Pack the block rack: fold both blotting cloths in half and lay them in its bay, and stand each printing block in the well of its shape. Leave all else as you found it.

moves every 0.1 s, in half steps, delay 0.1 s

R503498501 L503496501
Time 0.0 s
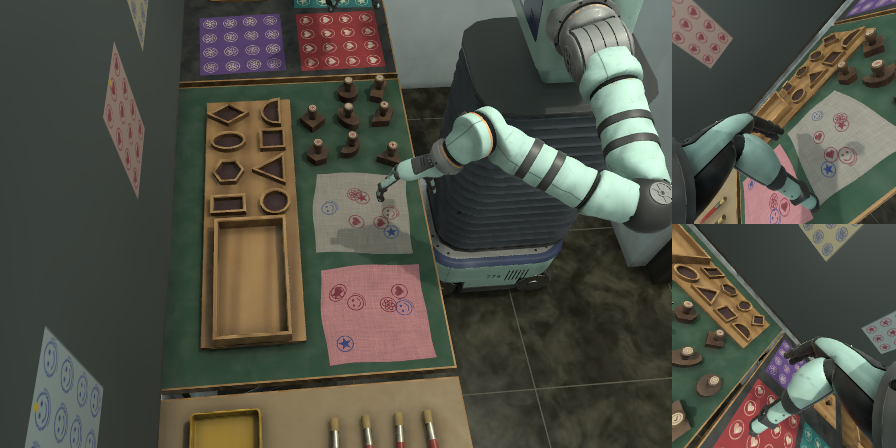C559 R513720520499600500400499490080t513490603i518589604m503589605e538654596 L539739413499600500599501511081t513510603i518411604m503411605e629702383

B500503500
R501496504 B501509500
L502498499 B502518500
B504528500
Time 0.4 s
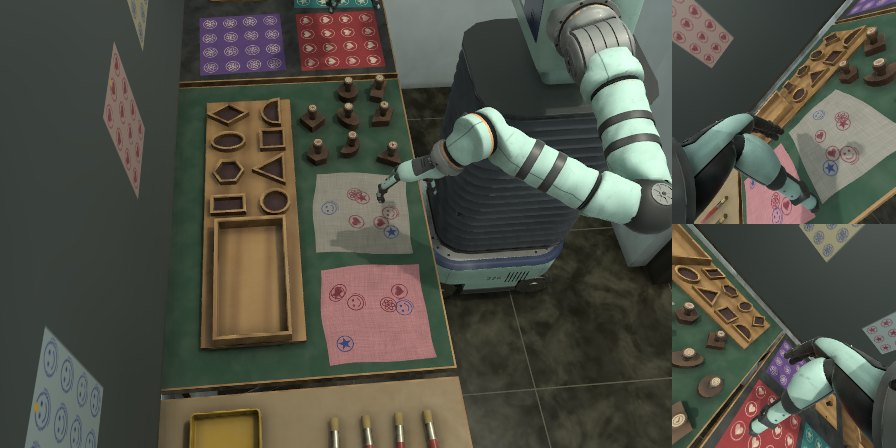C559 R513720519499600499400499490080t513490603i518589604m503589605e538654594 L539738411499600499599501511081t513510603i518411604m503411605e629702382

B505537500
B505545500
B506552500
B507557500
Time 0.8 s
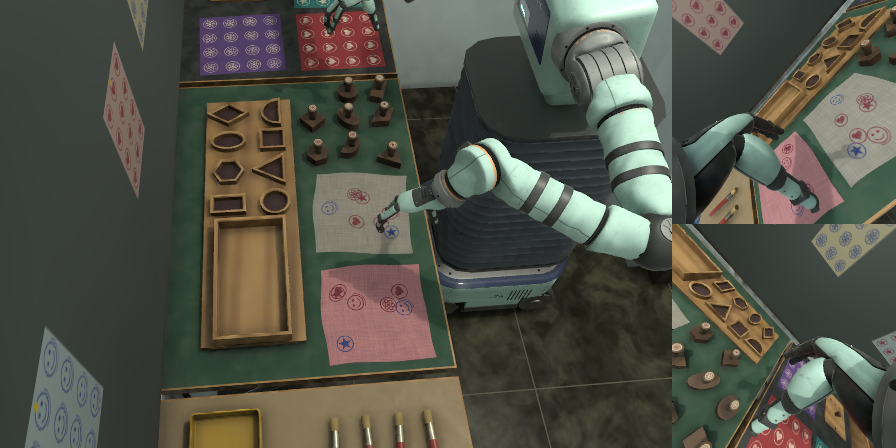C559 R513720500499600500400499490080t513490603i518589604m503589605e537654578 L538739393500600499599501511081t513510603i518411604m503411605e629702366

B507561500
B507565500
R502498499 B508567500
B508568500
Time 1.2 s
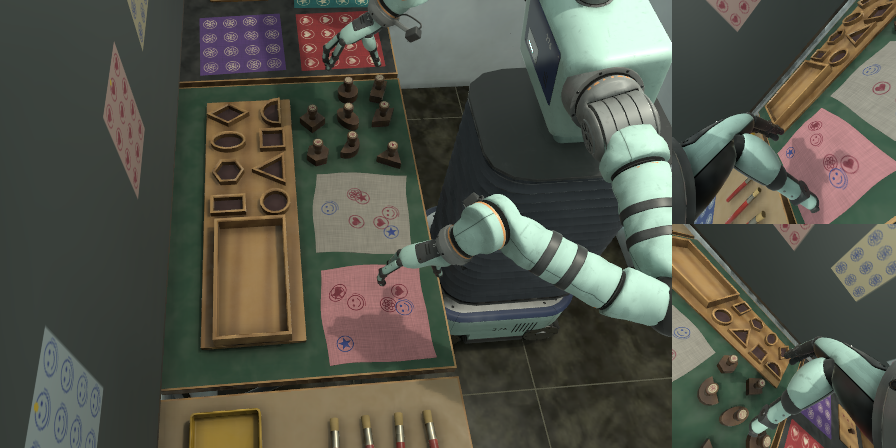C559 R512720472499600500400499490080t513490603i518589604m503589605e537654551 L538739365499600499599501511081t513510603i518411604m503411605e628702339

B508567500
B508564500
B507561500
B506556500
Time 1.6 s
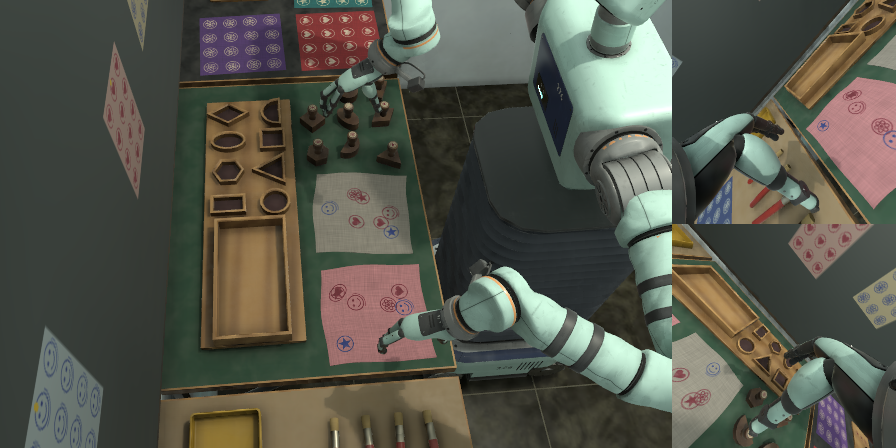C559 R512720442499600500400499490080t513490603i518589604m503589605e536654521 L537739335499600500599501511081t513510603i518411604m503411605e627702309

B506550500
B505543500
B504535500
B503526500
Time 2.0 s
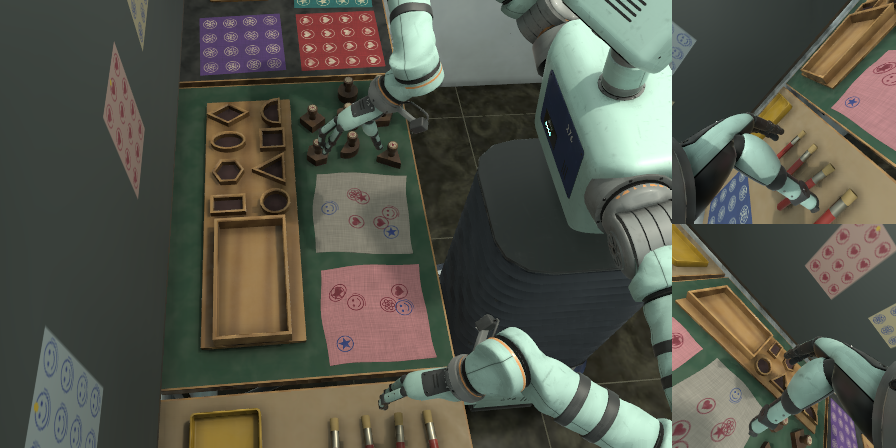C559 R511720421499600500400499490080t513490603i518589604m503589605e536654499 L537739314499600500599501511081t513510603i518411604m503411605e627701287

B502517500
B501508500
hold
hold
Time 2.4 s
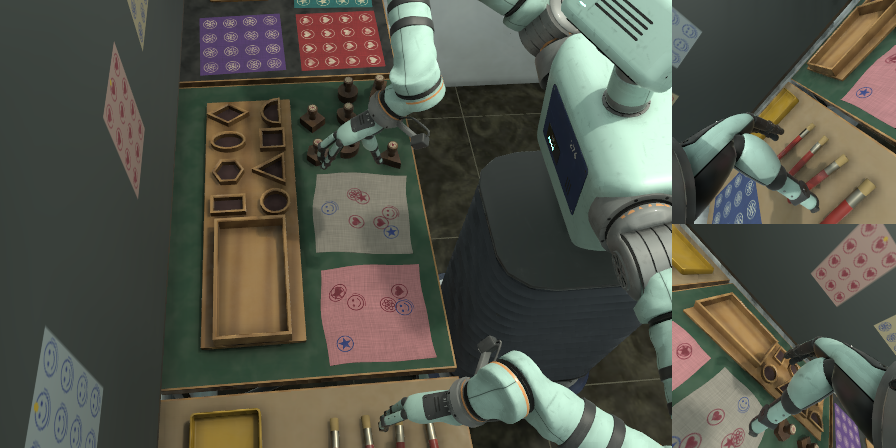C559 R511720415499600500400499490080t513490603i518589604m503589605e536654491 L537739307499600500599501511081t513510603i518411604m503411605e626701278

hold
hold
hold
hold
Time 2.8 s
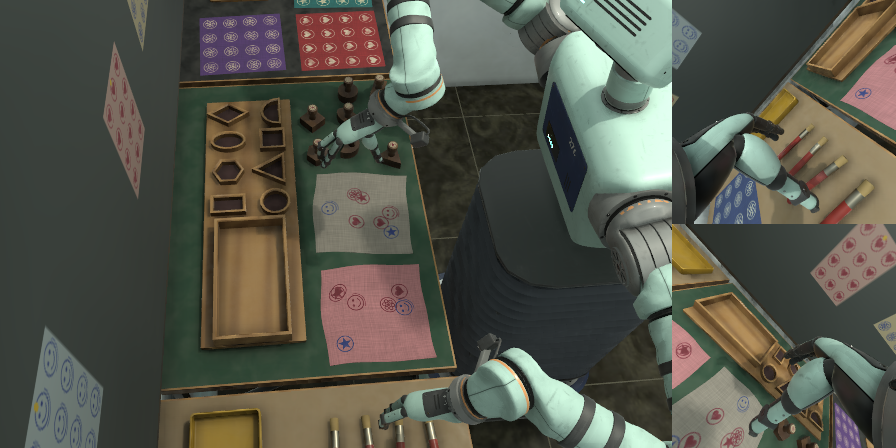C559 R511720415499600500400499490080t513490603i518589604m503589605e536654490 L537739308499600500599501511081t513510603i518411604m503411605e627702278

hold
hold
hold
R506500498497502497500
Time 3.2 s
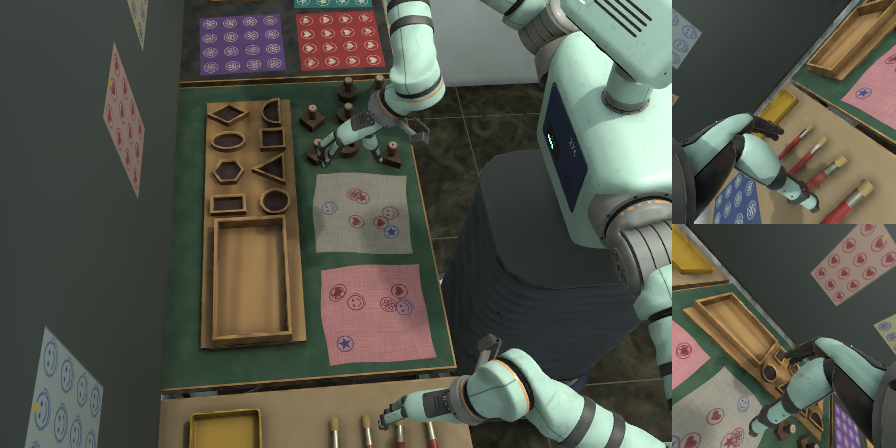C559 R511720415499600500400499490080t513490603i518589604m503589605e536654491 L537739308499600500599501511081t513510603i518411604m503411605e627702278

R513506489493504492500e496504495
R522514479486506486500e495504491
R532520471477510478500e495506491
R542524463472514470500e493510492
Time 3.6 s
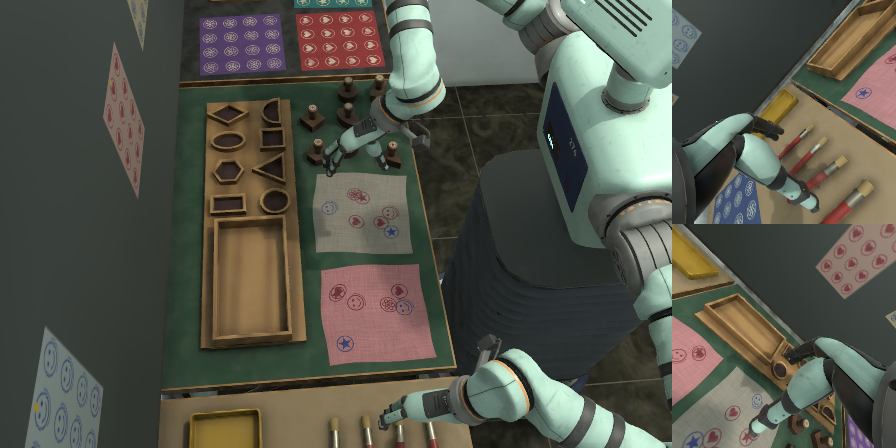C559 R515722411507599492400507494080t513490603i518589604m503589605e535655489 L537739308499600500599501511081t513510603i518411604m503411605e627702278

R552526456467520461500e491514486
R561524446461528452500e490516484
R570518436458536443500e489518481
R577514432458544430500e486522479
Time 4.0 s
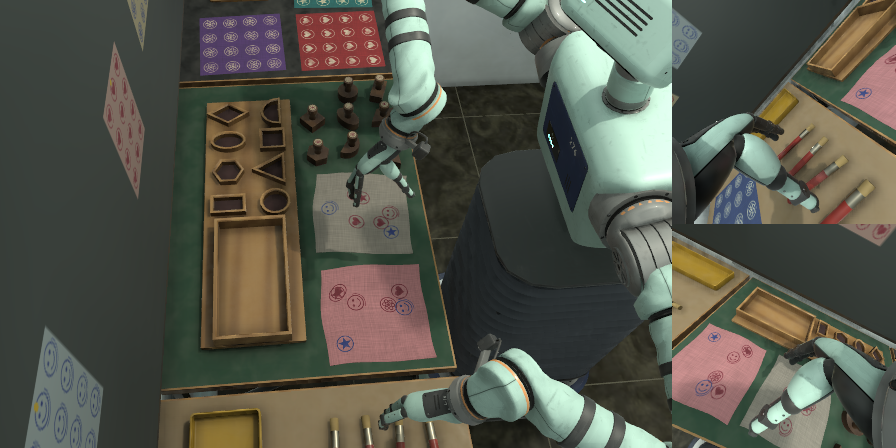C559 R527728399533587463408538506080t513490603i518589604m503590605e533657486 L537739308500600500599501511081t513510603i518411604m503411605e627701278

R578500427456554420500e487522477
R574490422457564411500e487526477
R565482421462572401500e487528475
R550470422467580393500e488530472
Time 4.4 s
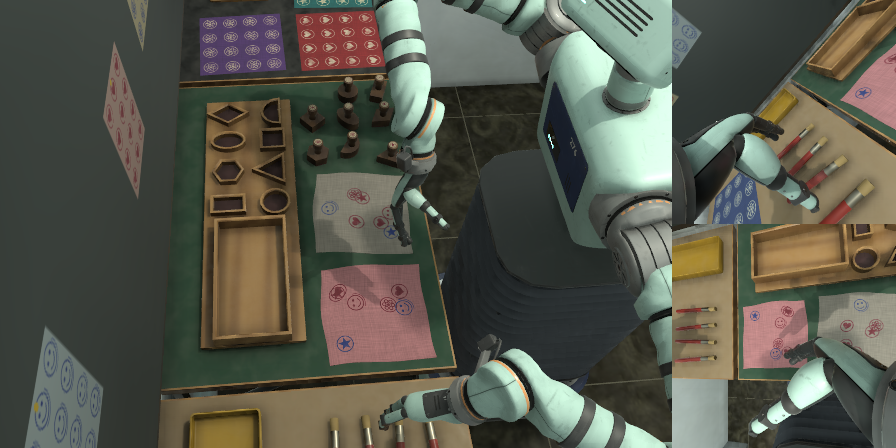C559 R544726381548541422454587518080t513490603i518589604m503590605e531661481 L537739308499600500599501511081t513510603i518411604m503411605e627701278

R532468425472586382500e486538473
R510466428476590375500
R487472435479594367500
R467474444479596361500
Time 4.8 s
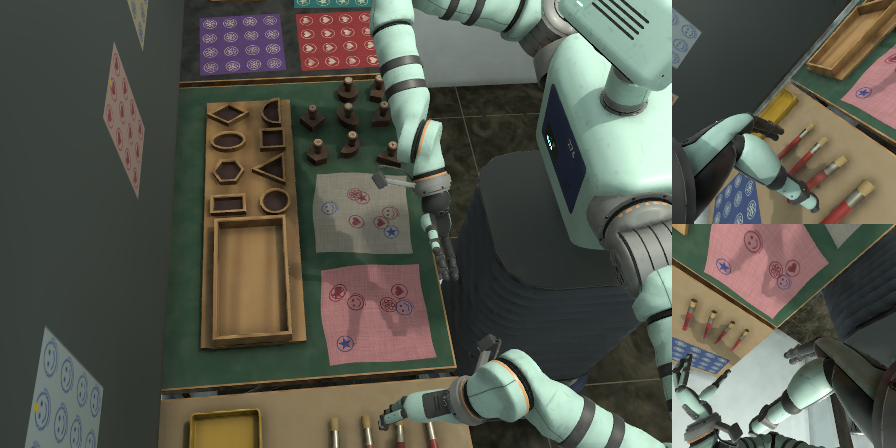C559 R547720363500498400549587498080t513490603i518589604m503590605e528667474 L537739308499600500599501511081t513510603i518411604m503411605e627702278

R448478455476598358500
R430484470472600359500e493552481
R419496487470598364500e496548484
R419514506468596369500e497552486
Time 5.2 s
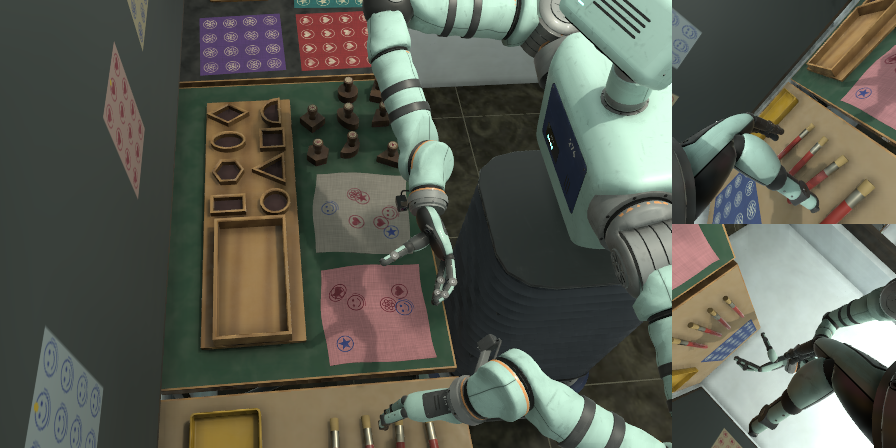C559 R532717355436520426576501434080t513490603i518589604m503590605e526676468 L537739308499600500599501511081t513510603i518411604m503411605e627701278

R426534525469596379500e498554488
R440550539473596391500e500552487
R458560547477592402500e502548487
R476564556481588413500e502546489
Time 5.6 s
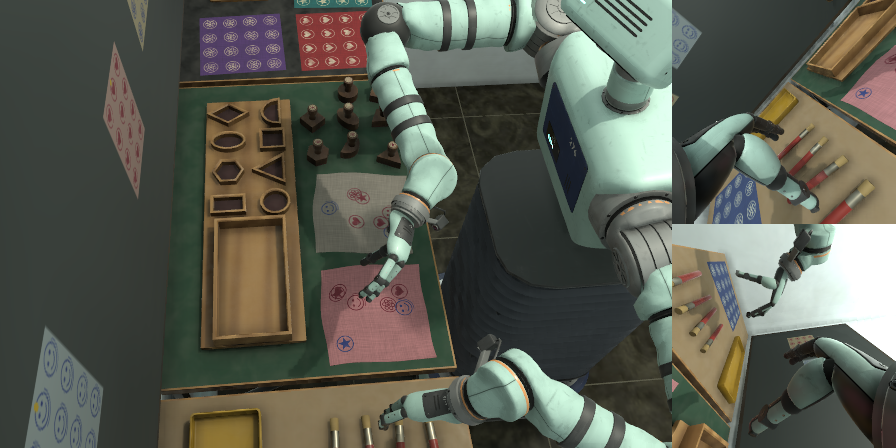C559 R517727361438570466489449415080t513490603i518589604m503590605e526687466 L537739308499600500599501511081t513510603i518411604m503411605e627701278

R491562558488584426500e504542488
R504558558494576436500e505538485
R513552555498568448500
R518544551501560457500
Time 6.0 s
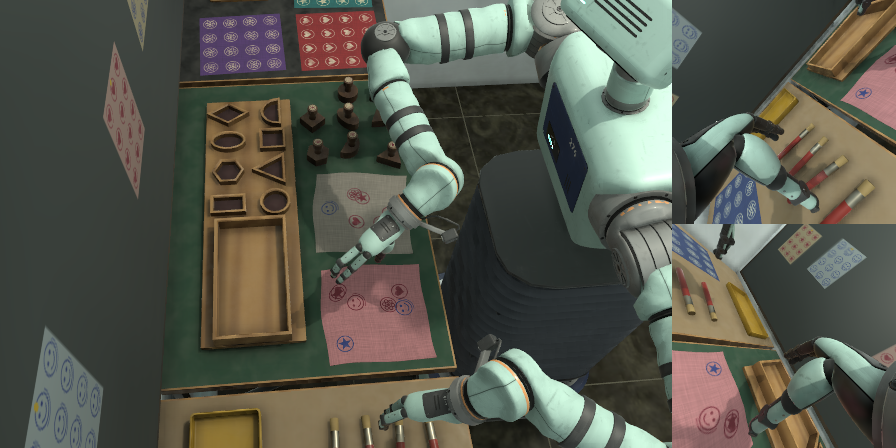C559 R516742374470595487421468447080t513490603i518589604m503590605e527696464 L537739308499600500599501511081t513510603i518411604m503411605e627701278

R522534543505550466500
R522526537505542473500
R522518532505534479500e503514490
R520512525507526483500
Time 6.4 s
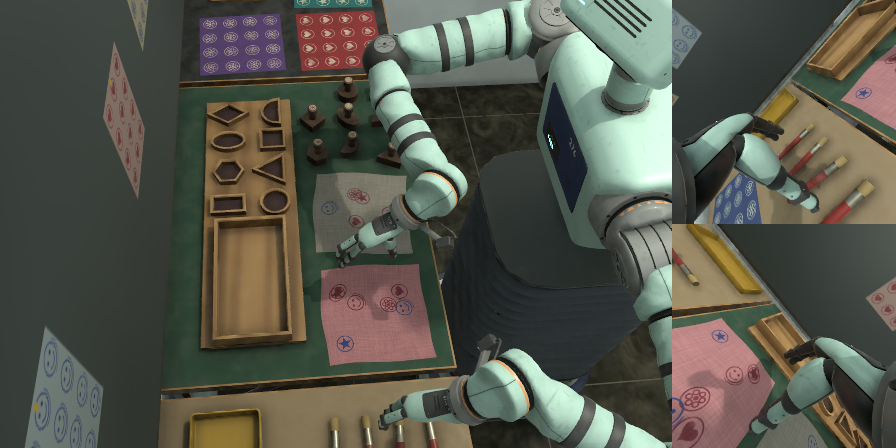C559 R521750383491600496403491479080t513490603i518589604m503590605e528702463 L537739308499600500599501511081t513510603i518411604m503411605e627701278

R513508519504518488500e504510494
R509502512504510494500
hold
hold
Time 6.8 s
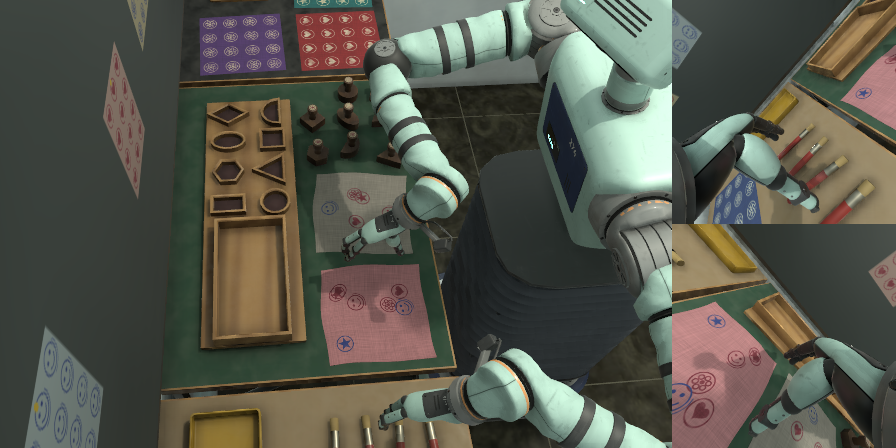C559 R523752386499600500400499490080t513490603i518589604m503590605e528704462 L537739308499600500599501511081t513510603i518411604m503411605e627701278

hold
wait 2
R503494503
hold
hold
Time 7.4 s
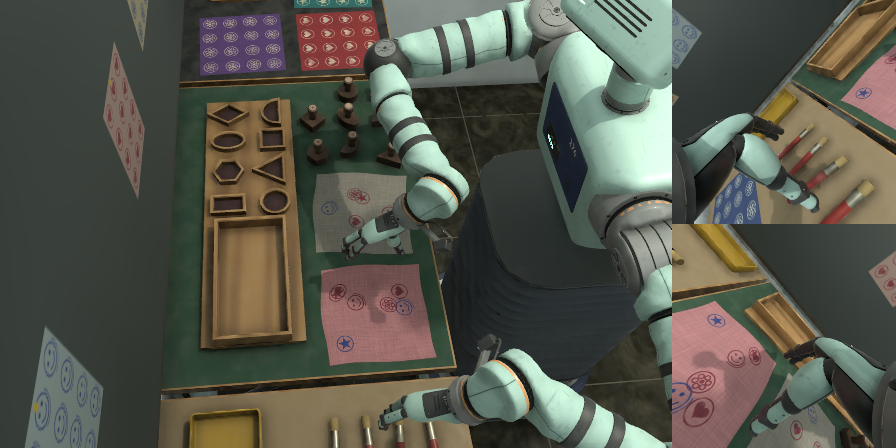C559 R523752386499600500400499490080t513490603i518589604m503590605e528704461 L537739308499600500599501511081t513510603i518411604m503411605e627701278

R503498503m500499500 L501498504
R501500504t500506501i500494501m500494500 L498502518500502500500t500494501i500506501m500506500
R501502504500498500500t500511501i500489501m500488500 L494508536500504500500t500489501i500511501m500512500
R499506504500494500500t500512501i500488501m500488500 L489516553500506500500t500489501i500512501m500512500e461506497
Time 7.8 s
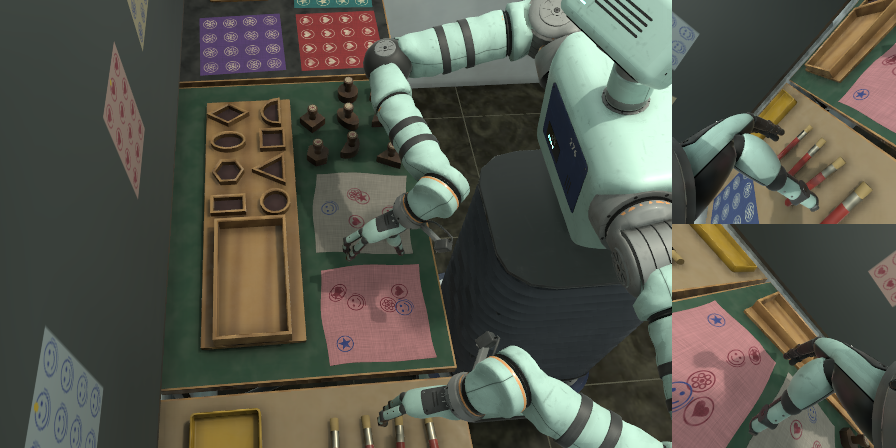C559 R524752386499600500400499490080t513492604i518586605m503586605e528704462 L536740310500600500600500510081t513507604i518415605m503413605e626701278

R499508504498492501500t500512500i500489500m500488500 L485524563500506500500t500488500i500511500m500512500
R499510504498492501500t500511500i500489500m500488500 L481528571501506502500t500489500i500511500m500512500e443534506
R501510504500494500500t500505500i500497500m500498500 L480526575501508502500t500495500i500502500m500502500
R503512503500494500500t501519498i500488499m500493499 L483528576500508500500t501481498i500511499m500507499
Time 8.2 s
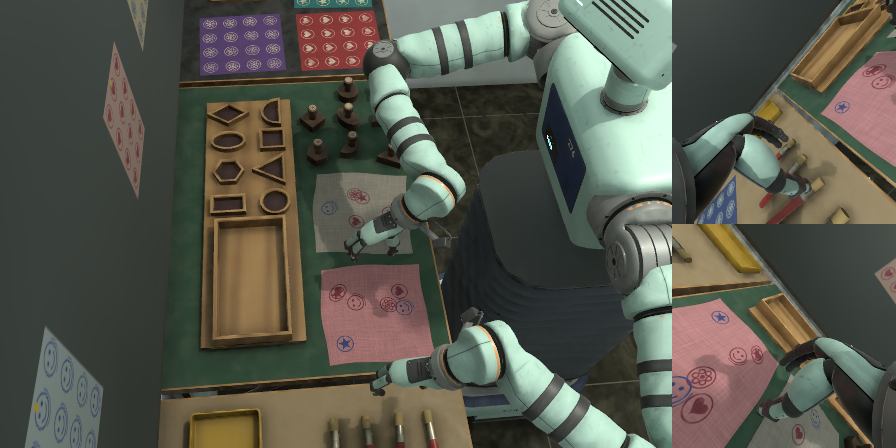C559 R523754387499600500401499485052t513507605i518571606m504571605e528706464 L532746324499600499600501505052t513493605i518429606m503429605e615704278

R501512504500492500500t500503500i500497500m500497500 L483530576500508500500t500496500i500503500m500503500
R499514504500492500500t500513498i500491499m500494499 L484530572501508502500t500487498i500510499m500507499
R499516504t499495500i500502500m500499500 L487532564501506502500t499505500i500498500m500501500
R501520504498498501500 L493538551i500498500
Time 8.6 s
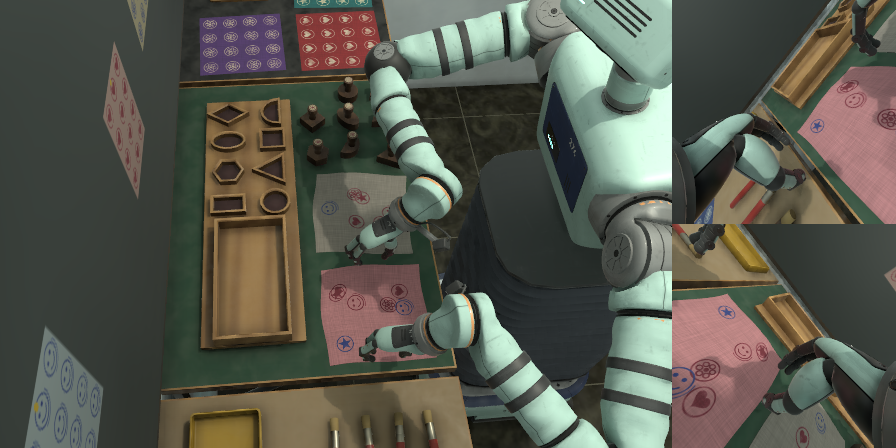C559 R523758387499600500402499480036t513517604i518564605m504567605e529709466 L528754340499600499600501499035t513483604i518436605m504433605e602717283

R503526503t500493501 L497542537502502499500t500507501
R503528501500498500500 L501544525
R500526500 L501542515
R503524501 L501534508
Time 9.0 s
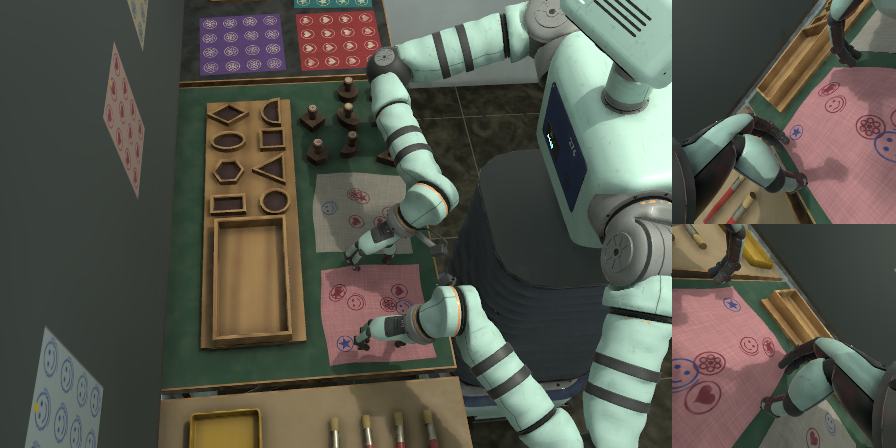C559 R523765387499600500402499478043t513511604i518567605m504567605e530713466 L527764347500600500600500498044t513489604i518433605m504433605e598727289

R503520503 L501524504
R501512504 L502514499
R501504504 L500506500
hold
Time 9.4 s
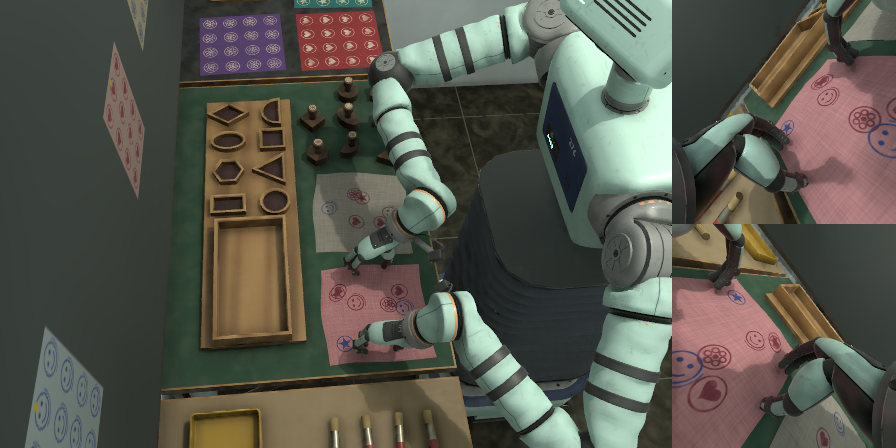C559 R523769387499600500402499478044t513511605i518567605m504567605e532716466 L527769347500600500600500498044t513489605i518433605m504432605e600731291

L501498502
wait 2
L503496501
hold
L503494501
L503494503
L503494503
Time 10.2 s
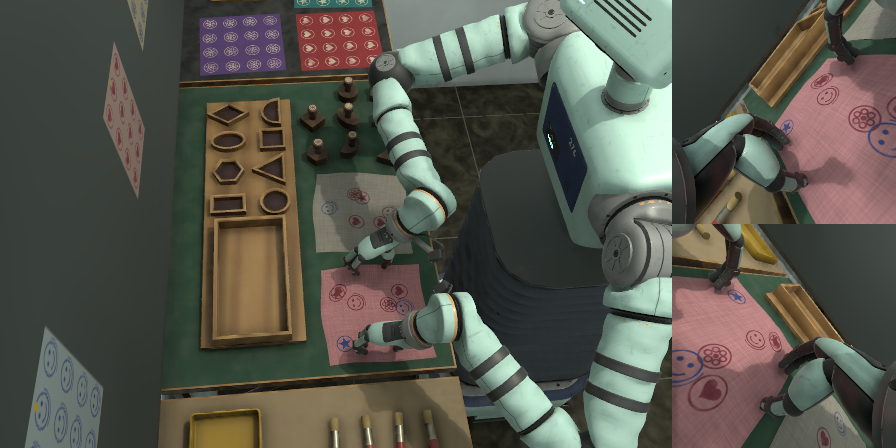C559 R523769387499600500402499478044t513511605i518567605m504567605e532716467 L527769347500600500600500498044t513489605i518433605m504432605e600731291

hold
hold
R501498502
R501502502 L501500502
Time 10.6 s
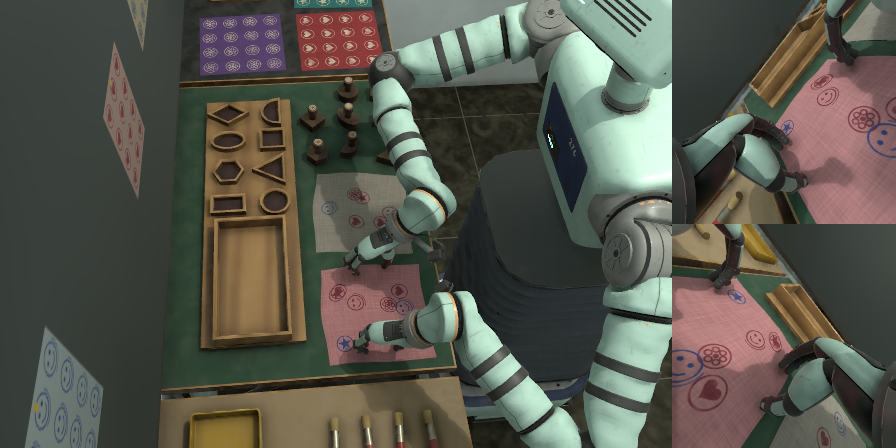C559 R523769387499600500402499478044t513511605i518567605m504567605e532716467 L527769347499600500600501498044t513489605i518433605m504432605e600731291

R503506501 L501506502
R503508501 L503510501
R501508502 L503510501
R501508502 L503506501
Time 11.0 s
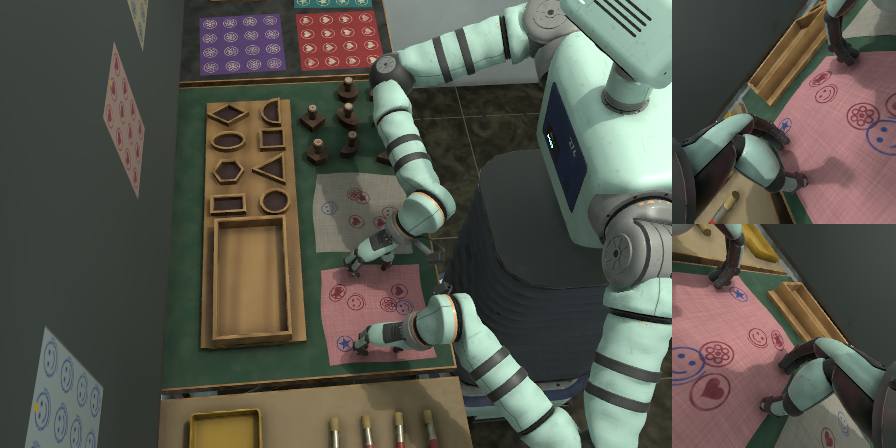C559 R523771387499600500402499478044t513511605i518567605m504567605e532717466 L527771347500600500600500498044t513489605i518433605m504432605e600732291

R501506504 L501504502
R503506503 L501504502
Lm500500501
R501504502
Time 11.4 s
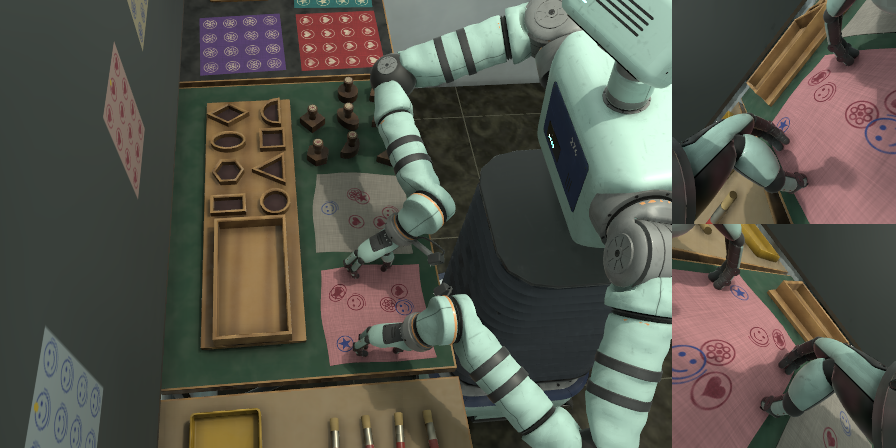C559 R523772387499600500402499478044t513511604i518568605m504568605e532717466 L527772347499600500600501498044t513489605i518433605m503432605e601732292

Rm500500501
R501502502 Lt500499500
Rm500500501 Li500499500m500499501
hold
L503502501
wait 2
Rt500505500i500496500m500495500 Lt500495500i500504500m500504500
Ri500495500 Li500505500m500505500
hold
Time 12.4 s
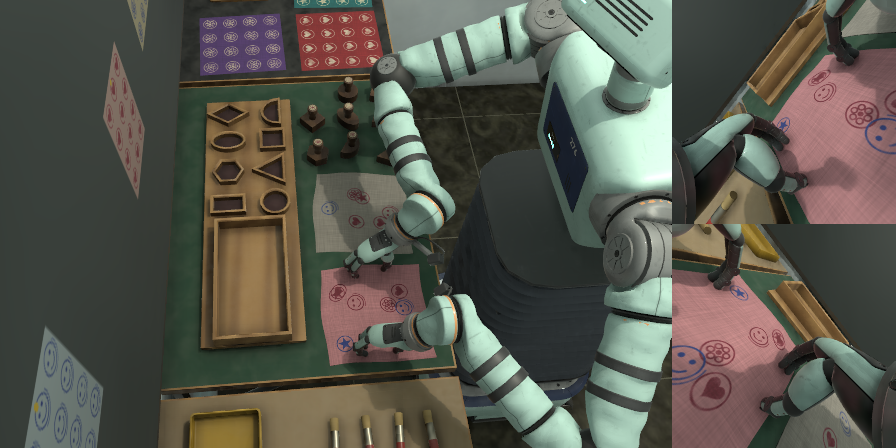C559 R523771387499600500402499478043t513511605i518567605m504567605e532717466 L527772347499600500600501498044t513489605i518433605m503433605e601732292

Rt500505500i500495500m500499500 Lt500495500i500505500m500501500
Ri500495500 Li500505500
Lt500495500i500505500
Rt500505500i500495500m500499500 Lt500495500i500505500
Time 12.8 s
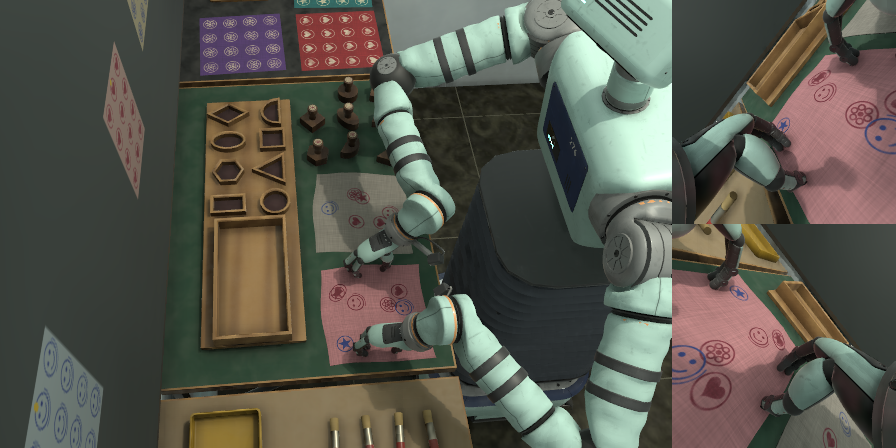C559 R523771387498600500402498478039t513512605i518560605m504567605e532717466 L527772347499600500600501498039t512487605i518438605m503433605e601732292

Rt500506500i500495500m500499500 Lt500495500i500505500m500501500
Ri500495500 Lt500494500i500506500
Rt500501500i500495500 Lt500494500i500505500
Ri500495500m500499500 Lt500493499i500502499
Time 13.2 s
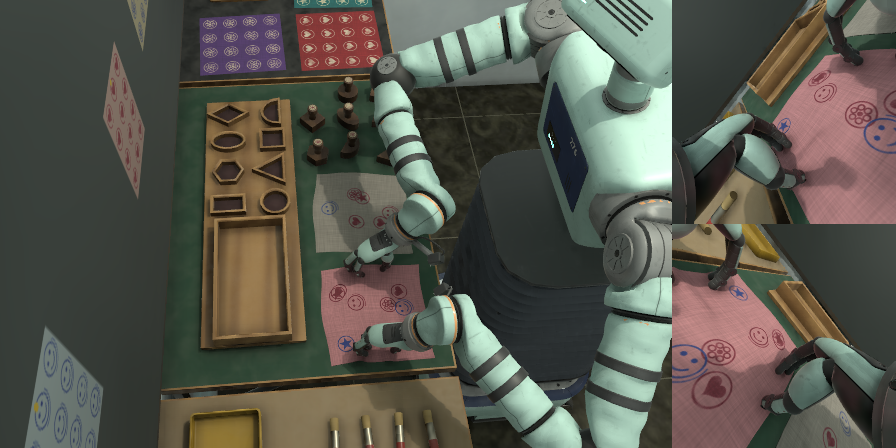C559 R523771387499600500402499478035t513513605i518555605m503568605e532717466 L527772347499600500600501498035t512484605i518440606m503433605e601732292

R501502502i500495500 Lt500494499
Ri500495500 Lt500494499m500499500
Ri500494500 L503502501t500499500m500501500
Ri500493500 Lt501495499i500504499m500502500
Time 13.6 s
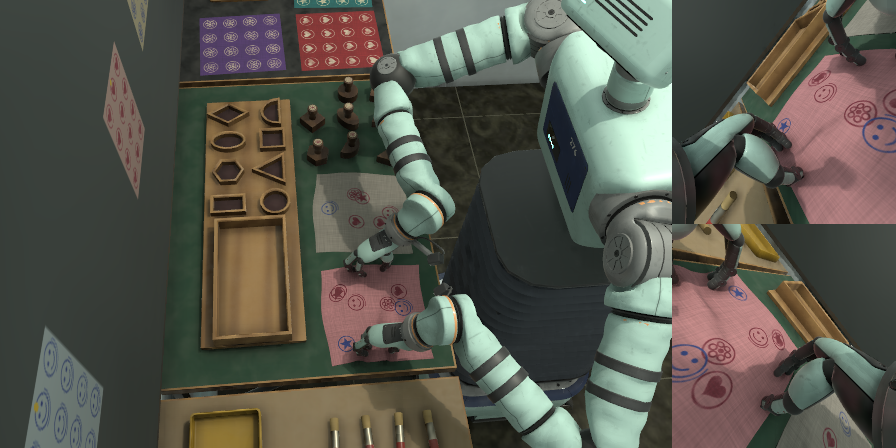C559 R523771387499600500402499478034t513512605i518551606m503567605e532717466 L527772347499600500600501498031t512481605i518441605m503433605e601732292

Rt500506499i500495498m500498499 Lt501491498i500506499m500504500
Rt500511498i500493497m500496499 Lt501489498i500506499
Rt501514498i499491496m500494499 Lt501491498
Rt501510498m500496500 Lt500495499i500503500m500504500
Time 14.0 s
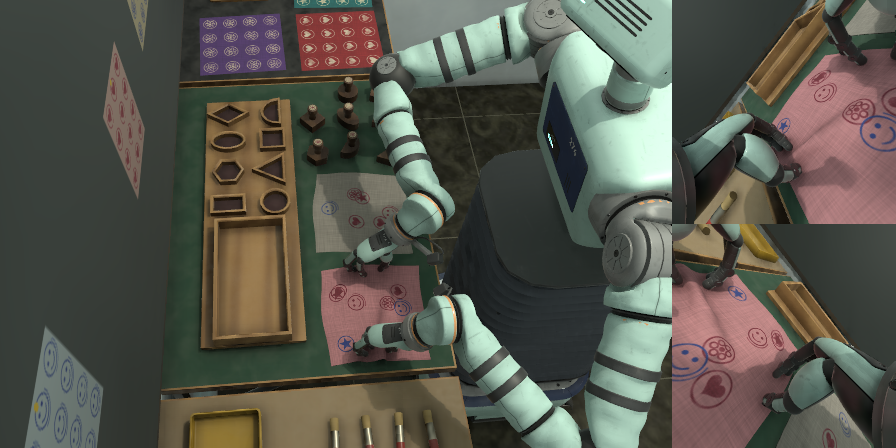C559 R522771387498600500402498478027t513517604i518549606m503565605e532717466 L527772347499600500600501498021t513474603i518446604m503434605e601732292

Rt501507499i499492498m500497500 Lt500497499i500503500m500505500
Rm500497500
Rt500503500i500497500m500496500 Lt500498499i500502499m500506499
Rt500503500i500497500m500496500
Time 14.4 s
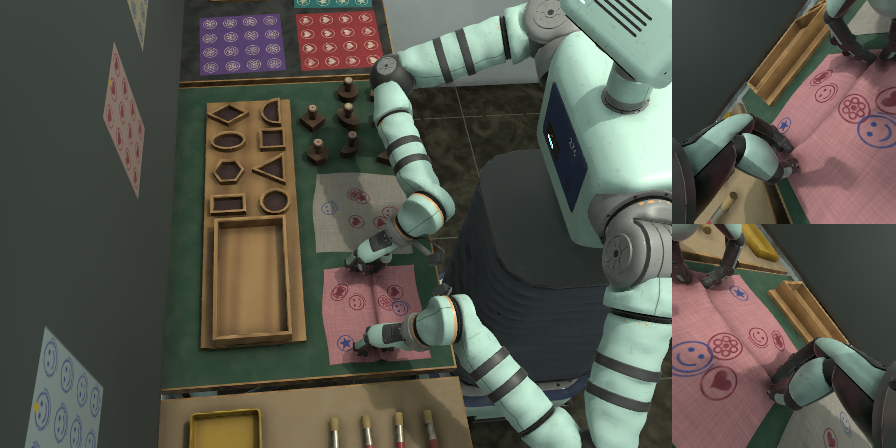C559 R523772387498600500402498478011t514527603i517540603m503562605e532717466 L527772347499600500600501498014t513469602i518450604m503434605e601732292

Rt500504499i500496499m500495500 Lt500498500
Rt500505499
Ri500496498m500494499
Li500501500m500504500
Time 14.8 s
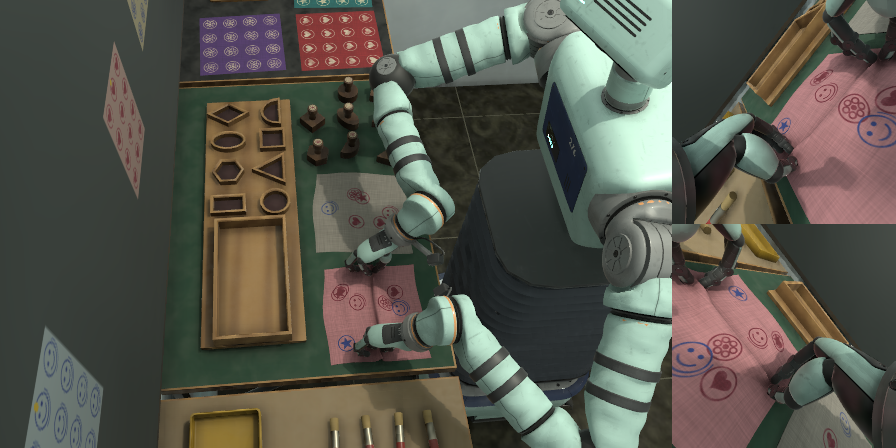C559 R523772387498600500402498478010t513527603i517539604m503560605e532717466 L527772347499600500600501498010t514467602i518451603m503437604e601732292

Rt500506498i500495498 Lt500499500
hold
Li500501500
Rm500499500 Lt500499500i500501500m500504500
Rt501513496i498491496m500497499 Lt501492497i500506499m500507499
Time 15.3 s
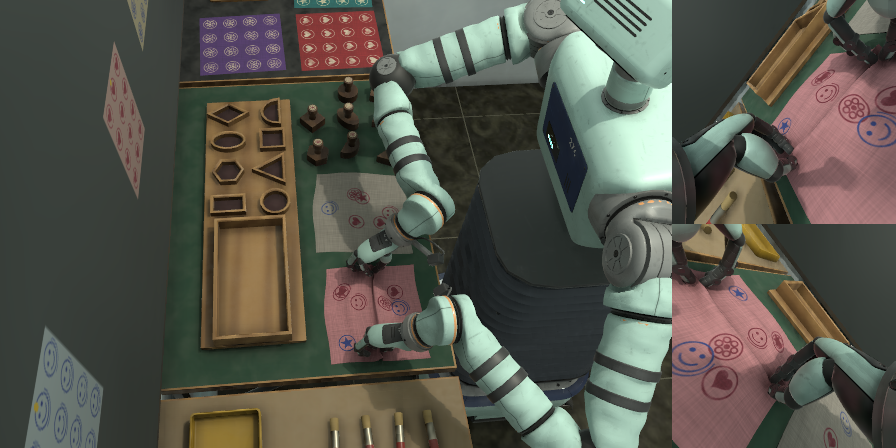C559 R523772387499600500402499478006t513528603i518539604m503556604e532718466 L527772347499600500600501498009t514466602i518452603m503438605e601732292

R501502504t502523491i497484492m500493498 Lt502482491i499512495m500511497
Rt503527487i496481489m500492497 Lt503478488i499515493m501512496
Rt503528487m500492498 L503502501t503478488i499516492m501509497
Ri496481489m500494499
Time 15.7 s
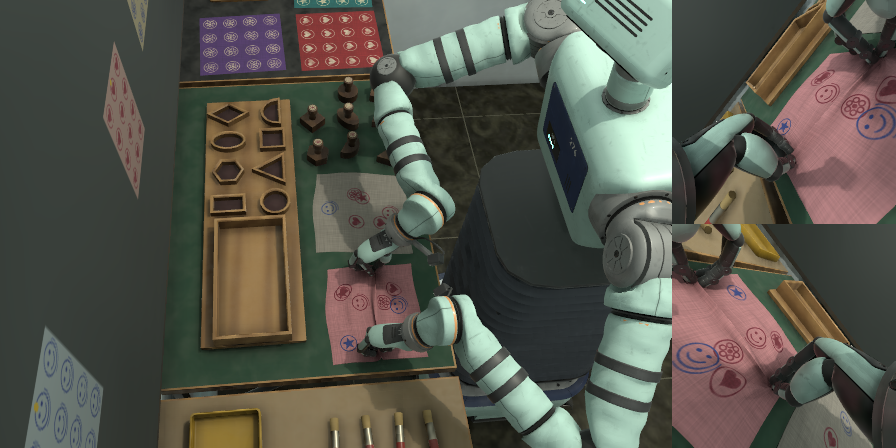C559 R523772387499600500402499478000t511539600i517534603m503549602e532718467 L527772348499600500600501498001t513464601i516453603m504449602e601733292

R503500501t505515492 Lt504478488i500517492m500502500
R503502501t505515492m501494498 L501502502t503477488i499518492m500502500
Rm501494498
Li497518492m500503500
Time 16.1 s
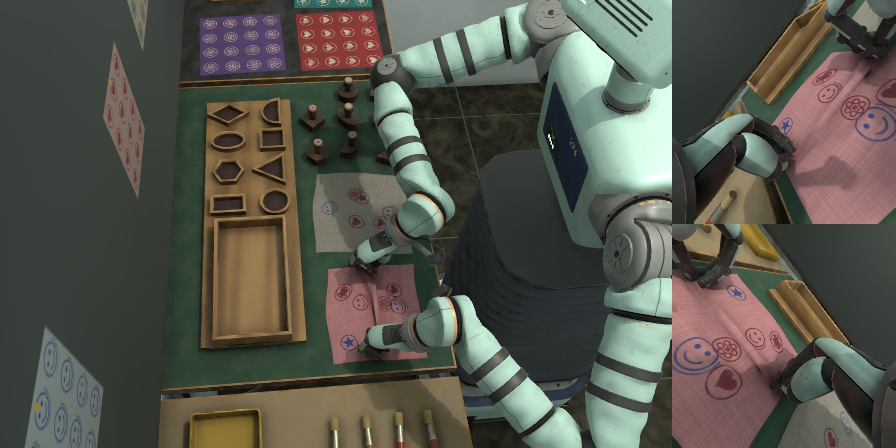C559 R523772387498600500402498478000t511543599i516530600m503548602e532718466 L527772347499600500600501498000t512460600i519454604m504450602e601732292

Ri498489492 Lt505480489i498518492m500504499
Lm500505499
Lt505479488i498519491
Ri498490493 Lm500505498
Lt506478487i499520490m500506498
hold
R503498501 L503500501
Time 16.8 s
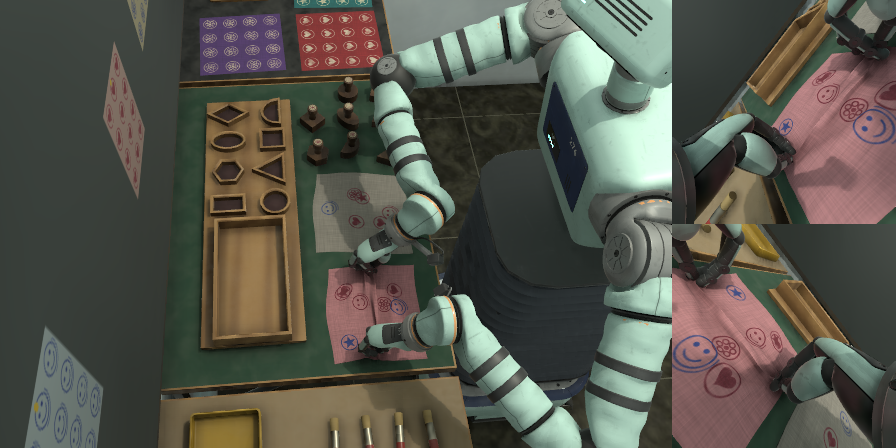C559 R523772388498600500402498478000t511543599i516529600m504548603e532718466 L527772347499600500600501498000t510460601i517455605m504451603e601732292

R503494501 L503496501t506477487i499520490
R503488501 L503490501
R503482501m500494498 L503484501498500501500
R503480503t505516491 L501480504t506477486i499521489m500507497
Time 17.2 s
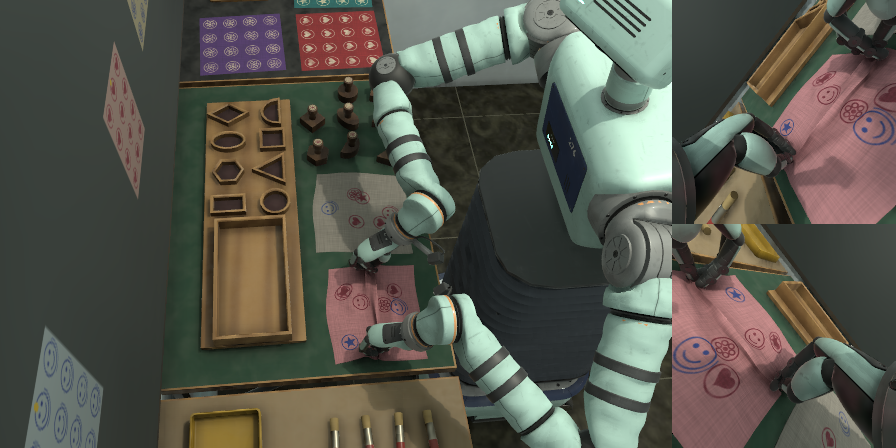C559 R523771387499600500402499478000t511543599i516529600m504548603e532717467 L527771347499600500600501498000t510460601i517455605m504451603e600732292

R503478503 L501478504
R501478502m500495498 L503478501
R501482502 L503480501
R503502501 L501502502
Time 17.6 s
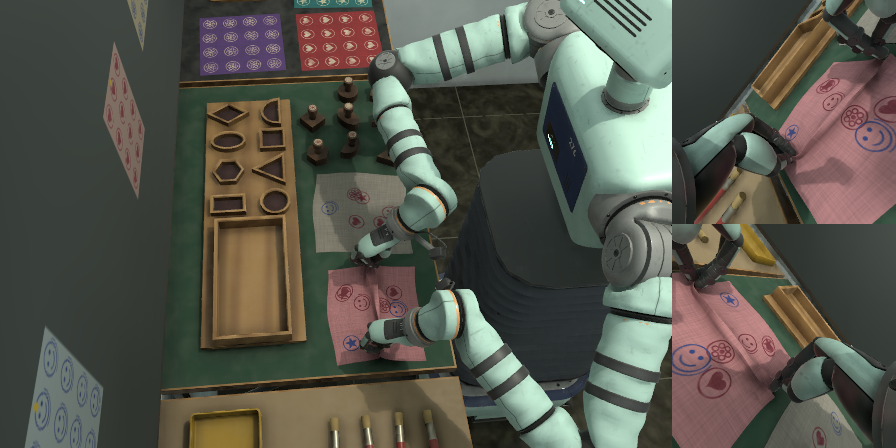C559 R523767388499600500402499478000t510544599i516529600m503546603e531715467 L527767348499600499600501498000t510460601i517455605m503451603e599731291

Ri499493495m501495498
hold
hold
Ri499492495
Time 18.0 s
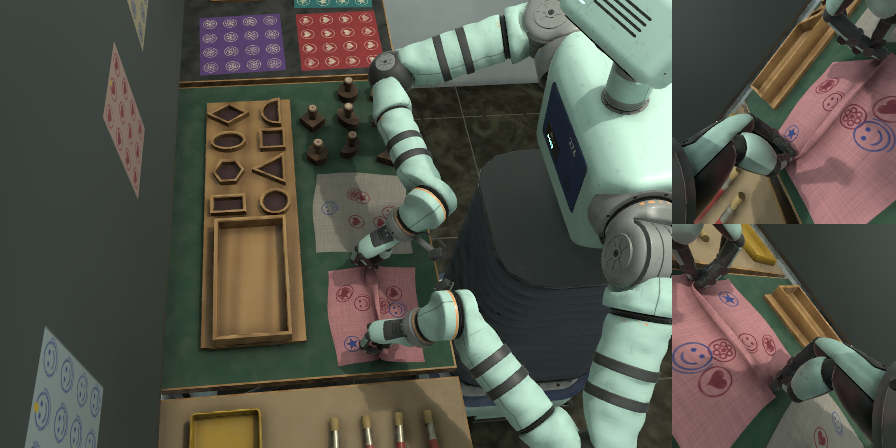C559 R523768388499600500402499478000t510544599i516531600m504546603e532716467 L527768348499600499600501498000t510460601i517455605m503451603e599731291

hold
Rt505514492i499493496
R503498501t504501500i501506502m500505501
R504498501t502475506i502529506m500520503 Lt507477486
R504500499t501459506i502541506m500531503
R504500499t501458505i503541504m500526501
R504500501t502472501i499527499m500516499
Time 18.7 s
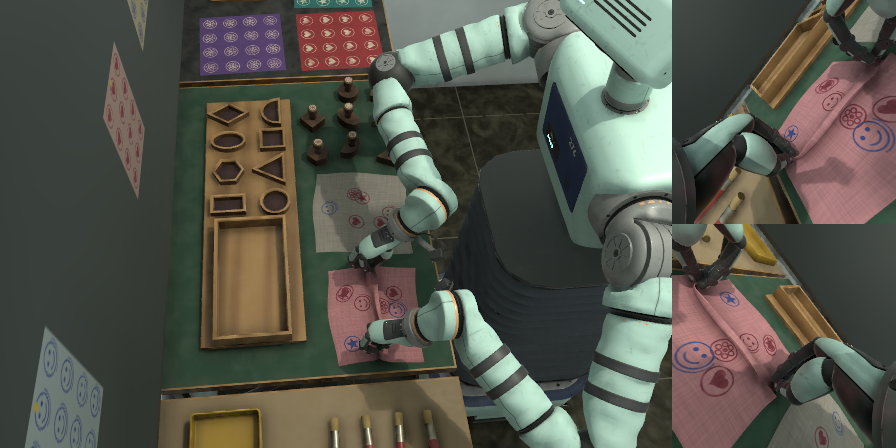C559 R523768387499600500402499478016t511528604i518552606m504563606e532716466 L527768348499600499600501498000t510460601i517455605m503451603e599731291

hold
R503498501
R503498501
R503500501
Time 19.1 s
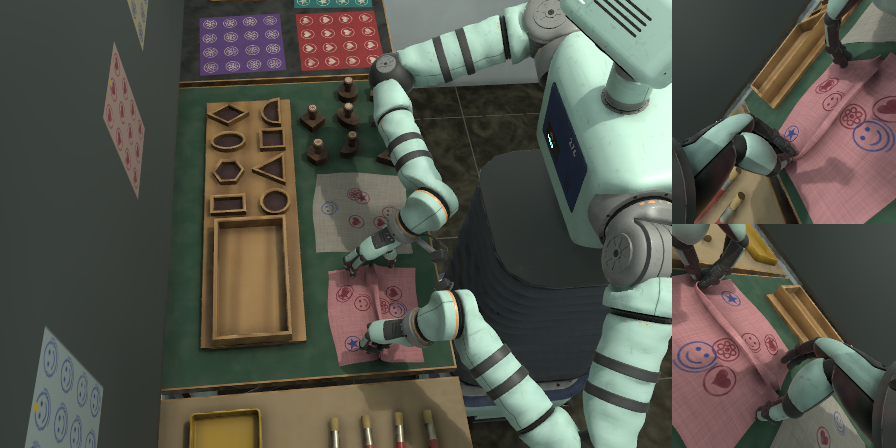C559 R524768387499600500402499478065t513501605i518578605m504578605e532716466 L527768348499600499600501498000t510459601i517455605m503451603e599731291

hold
hold
R503496501
hold
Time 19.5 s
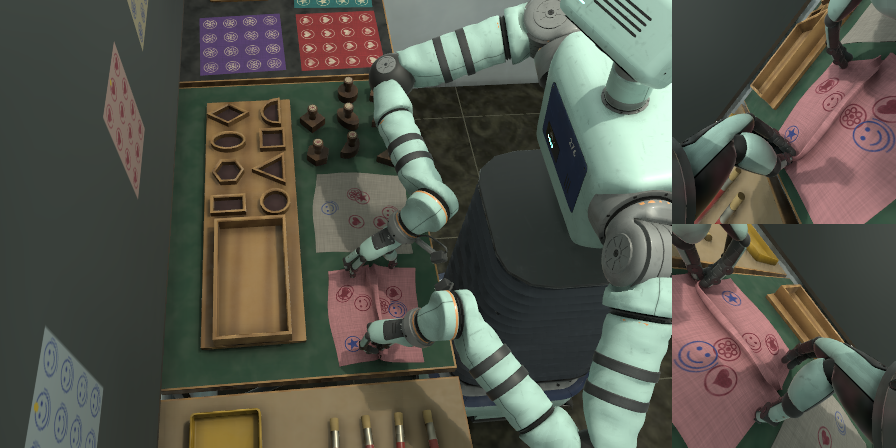C559 R524769387499600500402499478066t513500605i517579605m504579605e532717466 L527768348499600499600501498000t510459601i517455605m503451603e599731291

hold
hold
R501500502
R501506502
R503508501
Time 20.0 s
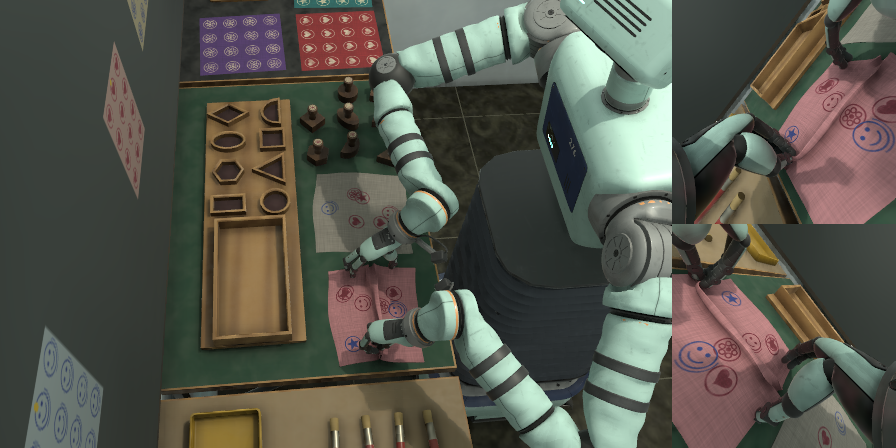C559 R524769387499600500402499478066t513500605i517579605m504579605e532717466 L527768348499600499600501498000t510459601i517455605m503451604e599731291

R503508501
R503506503
R501506504
R501504502
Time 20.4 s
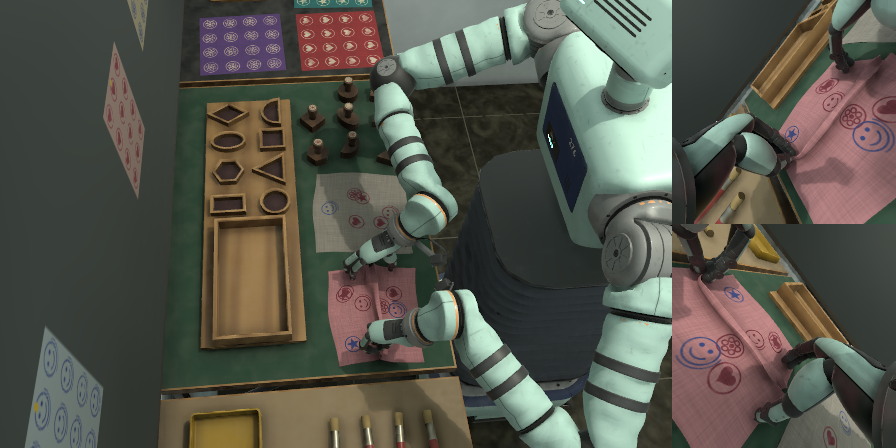C559 R524771387499600500402499478066t513500605i517579605m504579605e533718466 L527768347499600499600501498000t510459601i517455605m503451604e599731291

R503502501
hold
Rm500501501
R501502502
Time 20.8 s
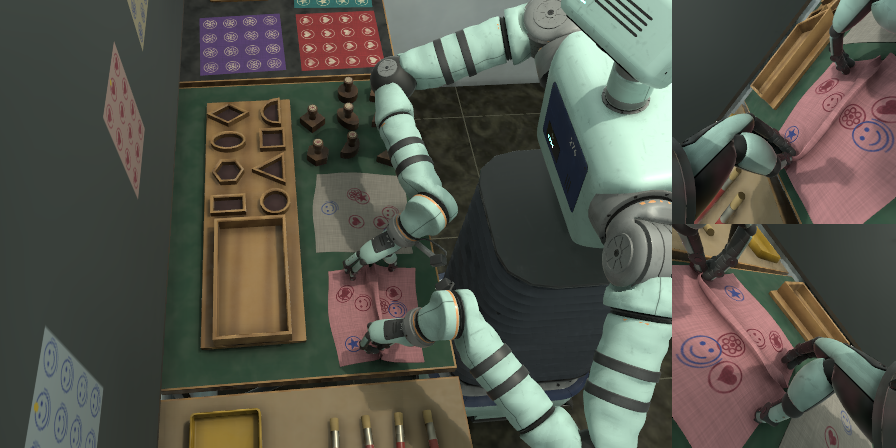C559 R524772387499600500402499478066t513500605i517579605m504578605e533718466 L527768348499600499600501498000t510459601i517455605m503451604e599731291

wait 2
Rt500503500i500496500m500496501
Rt500505500i500494500m500495500
Rm500495500 Li499521489
Rt500505500i500495500m500495500
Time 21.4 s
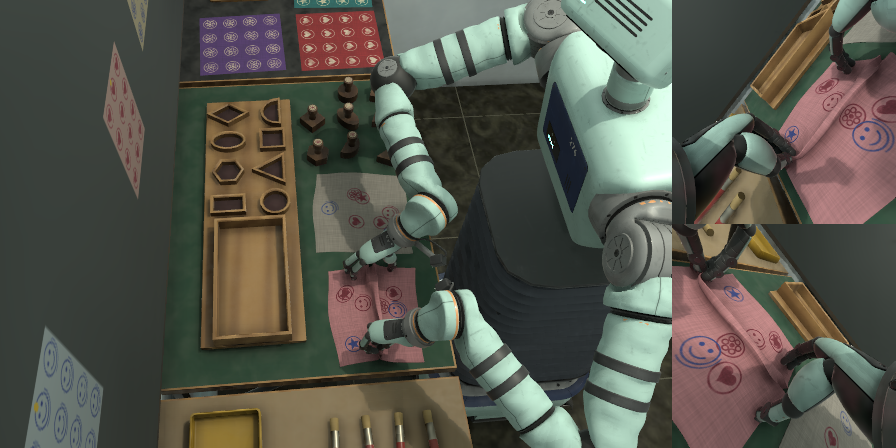C559 R524772387498600500402498478062t513501604i517574605m504577605e533718466 L527768348499600499600501498000t510459601i517455605m503450604e599731291

Rt500506500i500495500m500495500
R503500503i500495500
Rt500506500i500495500m500500501
R503502501t500506500i500495500m500501500
